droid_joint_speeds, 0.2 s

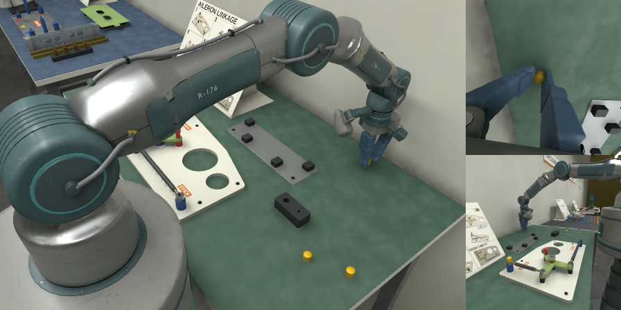R joints 2 76 49 0 54 -74, 769 -22 19, 0 0 -100, -96 29 0, 16. Torso joints 355. Base. Camera -3 -411 684, 47 61 -64, 79 -62 -1

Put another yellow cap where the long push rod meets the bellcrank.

[-0.16, -0.54, 0.90, 0.03, -0.35, 0.07, 1.00, 0.000, 0.000, 0.000, 0.00]
